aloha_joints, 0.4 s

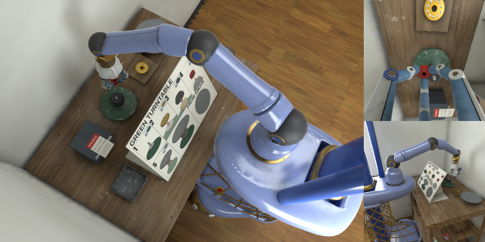R joints 9 63 30 58 -30 65 -130, 668 50 120, -1 0 -100, -86 51 1, 22, tips 0 -20 146, 17 9 146, -16 9 146. Torso joints 556. Base. Camera 228 406 1231, 12 -29 -95, -88 -48 4
[0.164, 1.107, 0.530, 1.019, -0.518, 1.140, -2.275, 0.15, 0.000, -0.020, 0.146, 0.017, 0.009, 0.146, -0.016, 0.009, 0.146, 0.556, 0.000, 0.000, 0.000]

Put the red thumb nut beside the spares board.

[0.155, 1.243, 0.438, 0.822, -0.457, 1.148, -1.989, 0.05, 0.000, -0.005, 0.139, -0.001, -0.002, 0.136, 0.002, -0.002, 0.136, 0.556, 0.000, 0.000, 0.000]
